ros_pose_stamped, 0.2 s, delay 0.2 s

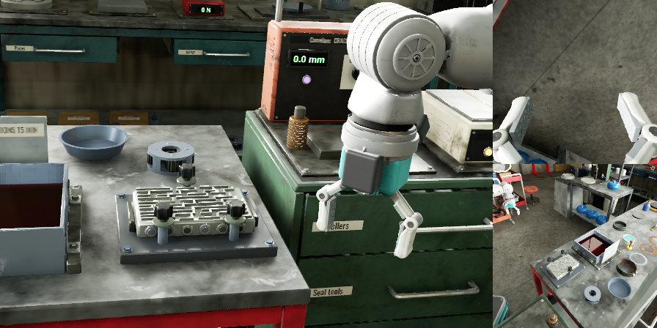R 511 -441 236, 0 0 -100, 0 100 0, 70. Camera 1067 -254 549, -79 -47 -39, -53 84 8
pose: {position: {x: 0.5113, y: -0.4407, z: 0.2362}, orientation: {x: 0.000, y: -1.000, z: 0.000, w: 0.000}}
gripper: {position: 0.0698}

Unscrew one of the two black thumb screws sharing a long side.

pose: {position: {x: 0.4978, y: -0.4563, z: 0.2360}, orientation: {x: -0.078, y: -0.997, z: 0.000, w: 0.000}}
